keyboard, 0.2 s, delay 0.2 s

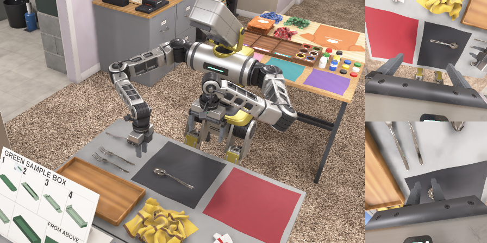R -121 1044 1186, 0 100 -1, 50 1 87, 28. L 125 839 1071, 0 100 0, -86 0 51, 110. Base. Camera 1952, 3 59 80, 100 -5 0

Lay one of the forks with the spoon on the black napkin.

R> a29 f3 w14
